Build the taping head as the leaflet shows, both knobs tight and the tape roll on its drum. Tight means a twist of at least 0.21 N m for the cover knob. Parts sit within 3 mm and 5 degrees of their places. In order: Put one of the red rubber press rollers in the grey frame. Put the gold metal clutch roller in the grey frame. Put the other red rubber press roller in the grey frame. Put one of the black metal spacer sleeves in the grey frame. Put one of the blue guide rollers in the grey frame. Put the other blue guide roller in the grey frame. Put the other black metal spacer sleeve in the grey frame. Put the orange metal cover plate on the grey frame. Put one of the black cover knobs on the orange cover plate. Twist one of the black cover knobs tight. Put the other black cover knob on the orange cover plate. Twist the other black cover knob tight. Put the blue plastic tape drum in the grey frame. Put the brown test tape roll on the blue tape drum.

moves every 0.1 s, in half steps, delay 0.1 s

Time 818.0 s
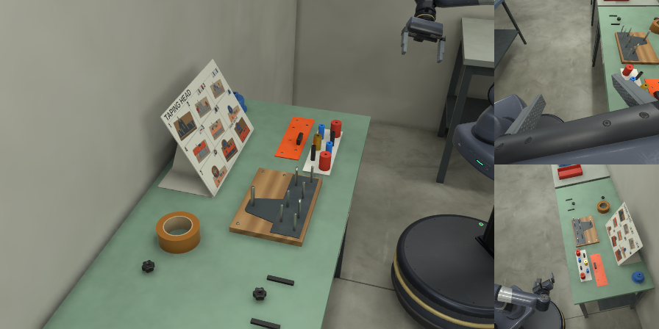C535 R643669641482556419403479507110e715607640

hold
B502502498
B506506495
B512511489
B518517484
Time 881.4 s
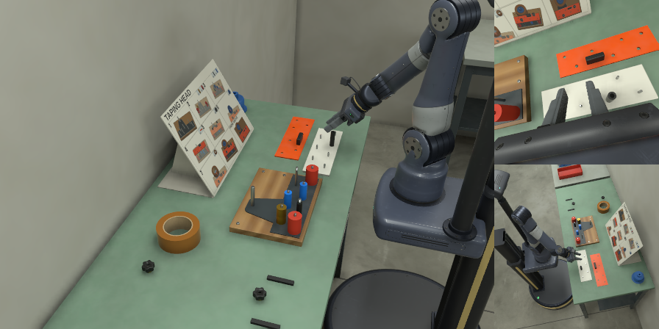C535 R570721618437574523535500594033e626607565

R529534545498518499500
R513520523500510500500
hold
R502502501
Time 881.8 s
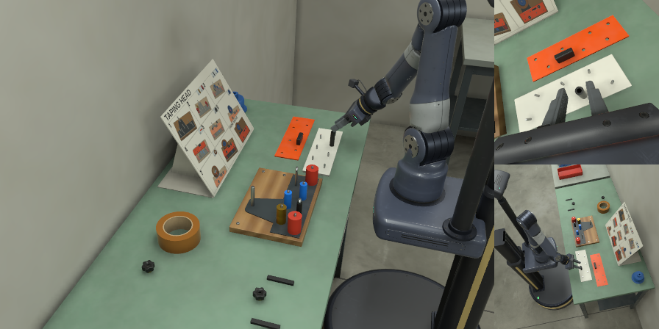C535 R575727627440574530546501589033e624608573

hold
hold
R497506500
R493516502
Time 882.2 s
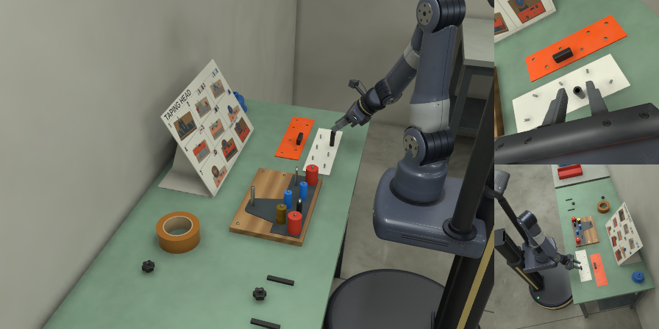C535 R575727627440574530546500589033e623608574

R490528503
R490536503
R492536504
R495528504503500500500
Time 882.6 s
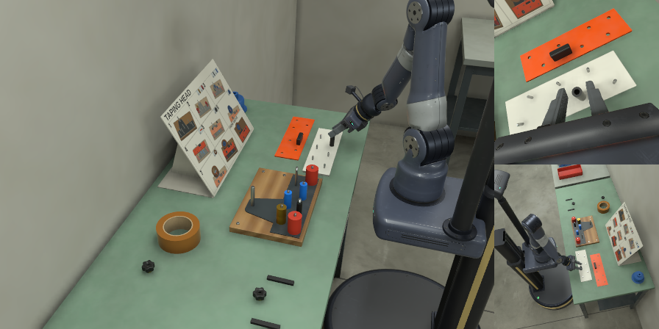C535 R573734628440574530546501589033e618611584

R499518502
R500508500
hold
R500498500500500500468
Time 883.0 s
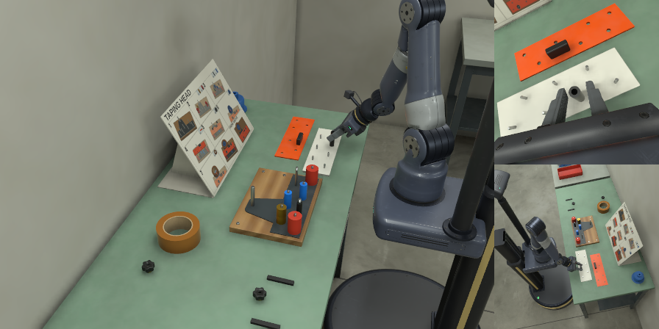C535 R572737628440574531546499589033e617612588

hold
R500500500
hold
hold
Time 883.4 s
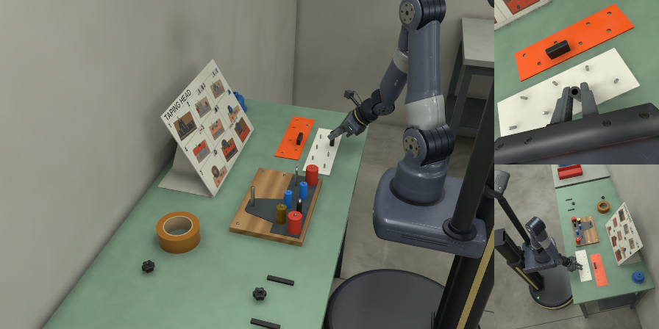C535 R572736628440574531546499589015e617612588

hold
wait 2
R500484500
R500464500
R497436498499500502500
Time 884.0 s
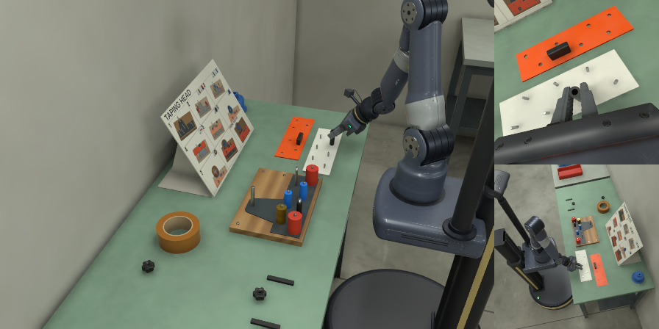C535 R572731628440574531546500589015e619610583

R492414494499498502500
R480408480500490500500
R464420462500480500500
R445448443500472500500
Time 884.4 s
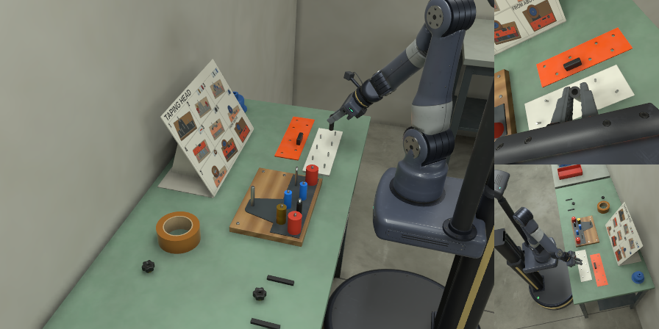C535 R567713622438574525536499593015e629606560

R437476431500466500500
R437490424499464502500
R446498416497464500500
R455500410499462502500
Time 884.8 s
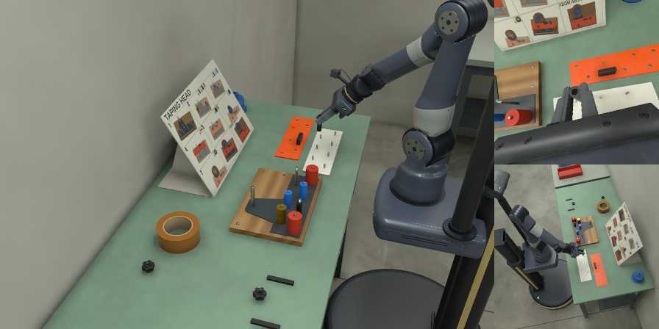C535 R555712607434574510514499599015e631607557

R462500408499462502500
R467500405497464500500
R472502405497464500500
R474500405499464502500
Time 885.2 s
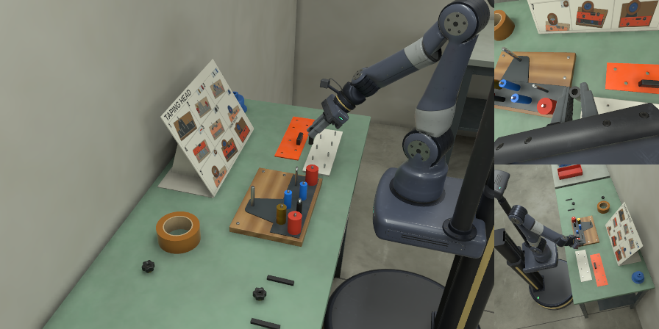C535 R548712587434574492487500599015e632607557

R479500409499466502500
R486500429500474500500
R492500454498482499500
R495500476
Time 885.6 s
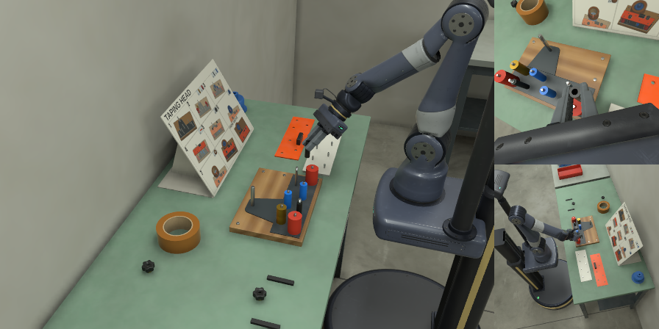C535 R544712571437575478467500594015e633607557

hold
R500500500499500502500
hold
hold
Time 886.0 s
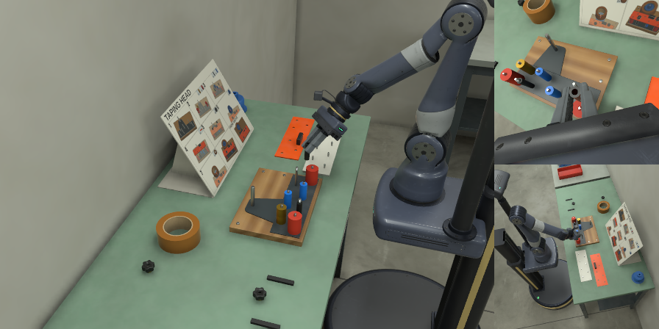C535 R544712570436574478467500594015e633607557

R488502493
R475504483
R467506477
R467506477
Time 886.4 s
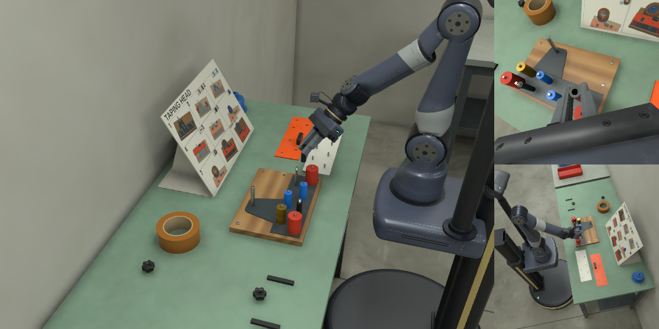C535 R539712567437574478467500594015e629606559

R479512484
R490518493
R498518499
R500514503
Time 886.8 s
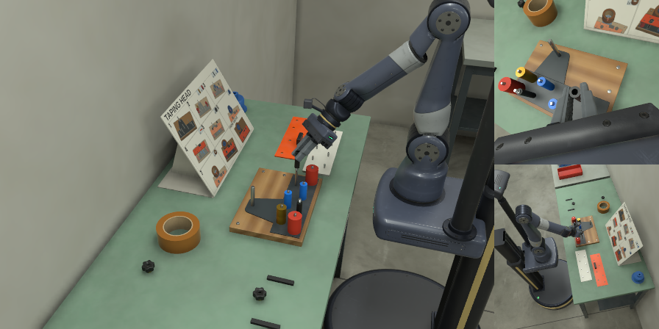C535 R536716565437574478467500594015e623607561

hold
R502502501
hold
hold
R500512500
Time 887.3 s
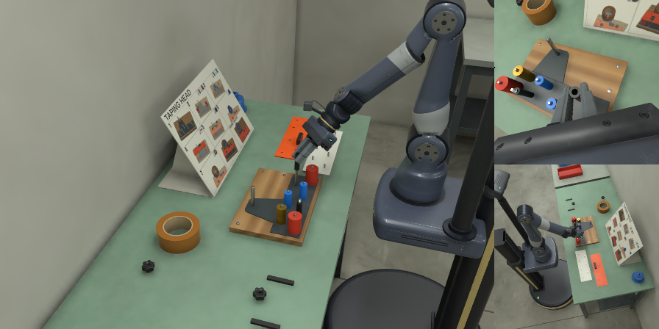C535 R536717565436574478467500594015e622607561

R500526500
R502542501
R502552501
R500552503
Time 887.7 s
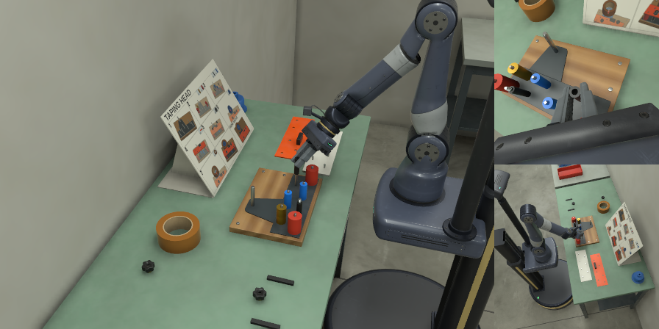C535 R536724565436574477467500594015e612608565

R502544501501500498500
R502532501
R500520500
R500510500
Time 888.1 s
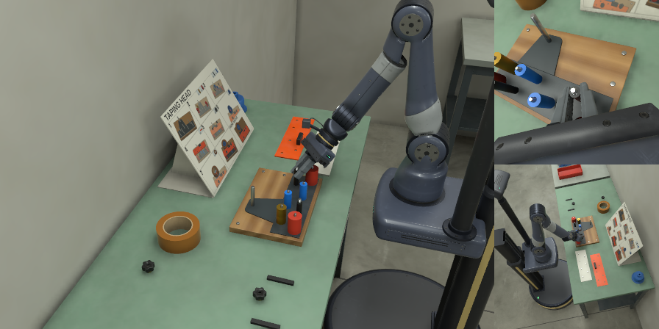C535 R536732565437574478467500594015e603611568

hold
hold
R500500500500500500500
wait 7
R500500500500500500510
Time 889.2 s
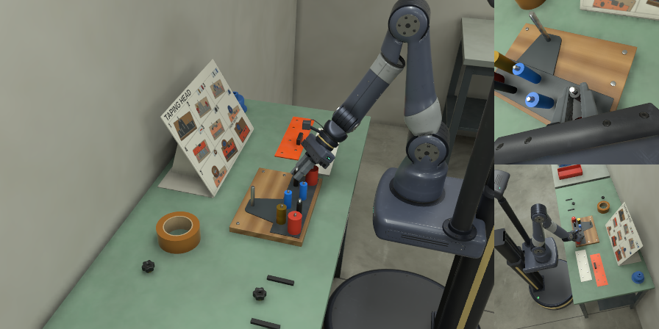C535 R536732565436574478467500594015e603611568

R500500500500500500507
hold
R502488501
R503470502
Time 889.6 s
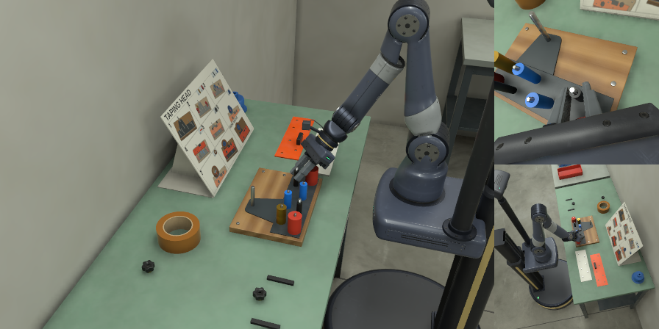C535 R536732565436574478467500594022e604610568

R503446512502508504500
R502422527505520514500
R503424545505534514500
R503448562502548507510
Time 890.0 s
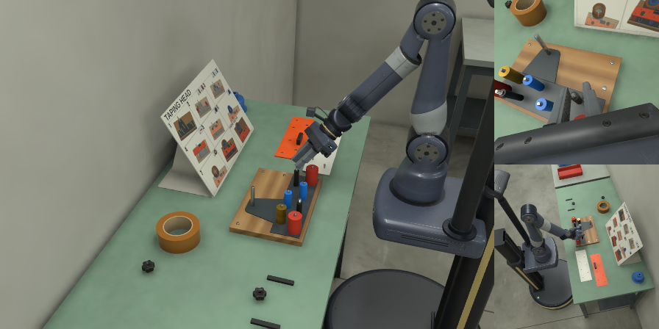C535 R537718571429570490481495598022e623607561

R503478568497552498500
R505492569494554495500
R505496569492556497500
R506500565492556497500
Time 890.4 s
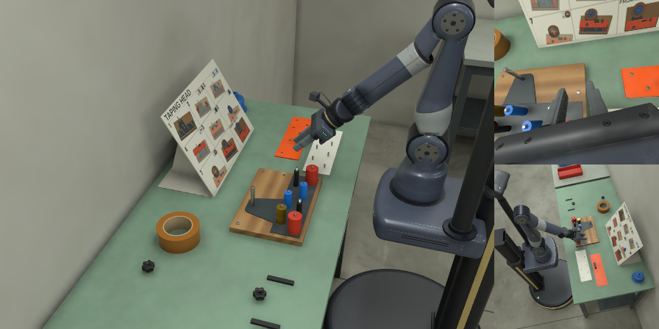C535 R538715587433572518526500597032e627606560

R507502563491554496500
R509502564492556497500
R509500567494558498500
R509500564496558499500
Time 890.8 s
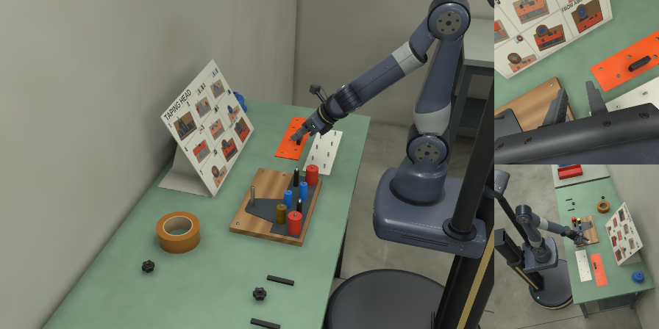C535 R539715601447574540563504577032e623607561

R510500566494560501500
R512500567496562502500
R512506567499562502500
R510512566500564500500
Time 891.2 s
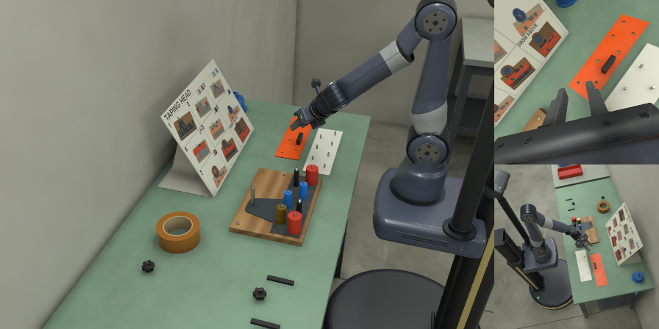C535 R541716614465575556589507546032e614608564

R511520564500562500500
R514532564501564498500
R517546561504562495500
R516562558504560491500
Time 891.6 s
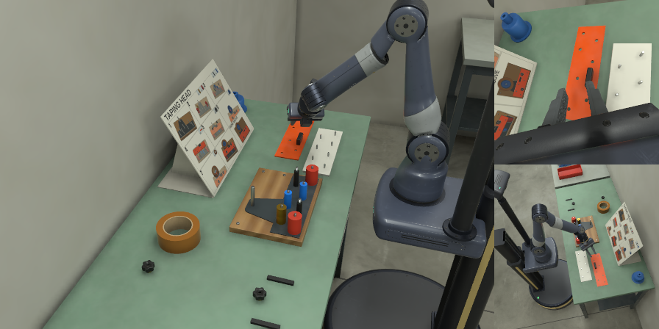C535 R544722628496575566600505500032e597613571

R515566549506552489500
R510554533506538492500
R507530518504520495500
R505512506501508498500
